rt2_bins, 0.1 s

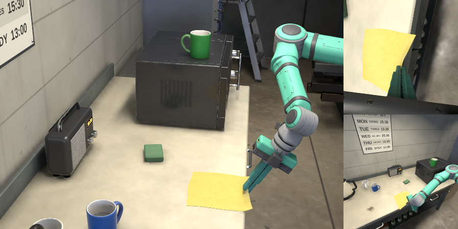R 586 248 26, 49 0 -87, -87 -1 -49, 2. Camera 633 1538 852, 14 -90 -42, -99 -16 2

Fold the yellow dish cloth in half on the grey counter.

0 130 128 130 128 143 128 255
